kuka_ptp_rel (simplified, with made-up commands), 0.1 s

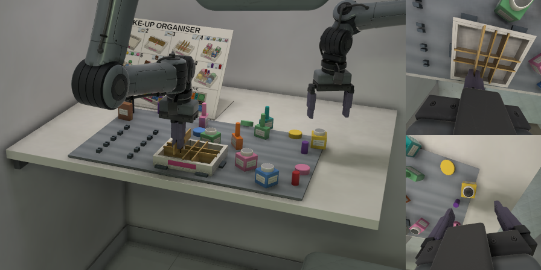R joints 9 59 -44 120 -76 -43 129, 258 -296 125, 0 0 -100, 0 -100 0, 94. L joints -28 18 -33 117 16 -85 -6, 205 138 71, -1 0 -100, -46 -89 0, 2. Torso joints 585. Base. Camera -1319 312 767, 90 -14 -40, -14 -99 3

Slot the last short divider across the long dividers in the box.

L: PTP_REL {A1 -0.04, A2 -0.18, A3 0.17, A4 -0.32, A5 -0.08, A6 0.27, A7 -0.13}
L: GRIP(0.4)
